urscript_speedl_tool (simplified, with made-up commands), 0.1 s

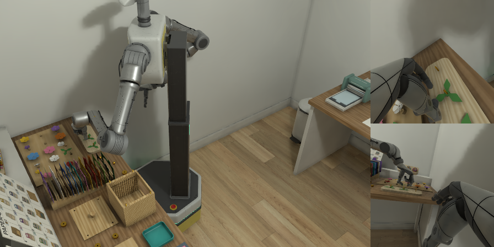R -313 1291 1864, -34 78 -52, -88 -47 -12, 104, tips 9 -10 133, 25 112 135, 6 113 135, -11 113 131. L -589 1318 1564, 5 100 3, 59 -1 -81, 14, tips 16 -29 122, 18 -72 124, 7 -46 80, -11 -43 72. Base. Camera 1349, 0 62 79, 100 0 0

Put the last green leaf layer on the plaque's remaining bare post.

right: speedl(in_tool([0.000, 0.000, 0.000, 0.00, 0.00, 0.00]), a=5)
right: rq_move(0)
right: set_thumb([0.000, 0.000, 0.000])
right: set_index([0.000, 0.000, 0.000])
right: set_middle([0.000, 0.000, 0.000])
right: set_ring([0.000, 0.000, 0.000])
left: speedl(in_tool([-0.069, 0.009, -0.034, 0.02, -0.10, -0.73]), a=5)
left: rq_move(221)
left: set_thumb([0.000, 0.000, 0.000])
left: set_index([0.000, 0.000, 0.000])
left: set_middle([0.000, 0.000, 0.000])
left: set_ring([0.000, 0.000, 0.000])
set_base([0.000, 0.000, 0.00])
